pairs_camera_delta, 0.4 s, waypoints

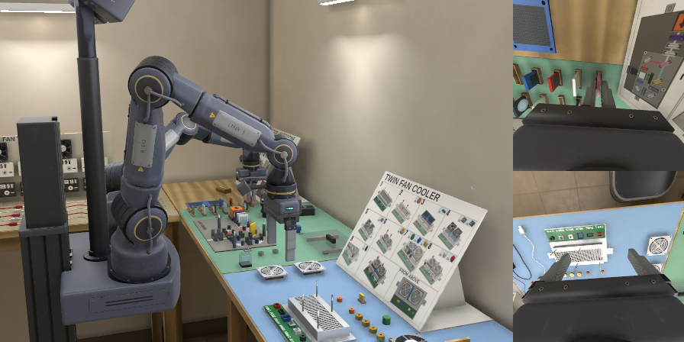R 55 174 1292, 0 98 21, -31 -20 93, 110. L -21 106 2216, 0 98 21, 95 -6 30, 9. Base. Camera 605, 0 -98 -21

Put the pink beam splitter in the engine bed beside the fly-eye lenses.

R: position x=+0 y=+0 z=+0 | L: position x=+0 y=-4 z=-1 grip=-9 | base forward=+0 left=+0 turn_left=+0.0
